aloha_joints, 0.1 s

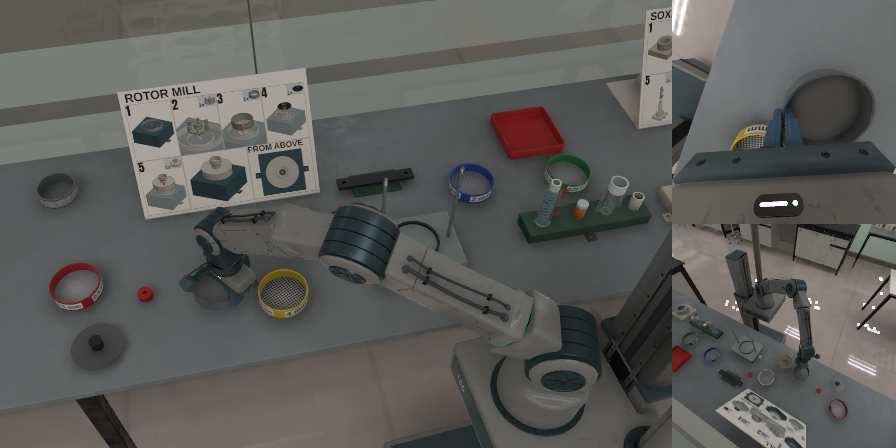R joints 23 55 -24 78 24 52 93, 551 -369 60, 0 0 -100, 57 -82 0, 3. Torso joints 530. Base. Camera 538 406 1238, -16 -60 -78, -97 25 0
[0.399, 0.955, -0.412, 1.364, 0.423, 0.913, 1.616, 0.03, 0.530, 0.000, 0.000, 0.000]

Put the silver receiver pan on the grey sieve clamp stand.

[0.353, 0.824, -0.488, 1.562, 0.461, 0.877, 1.769, 0.00, 0.530, 0.000, 0.000, 0.000]
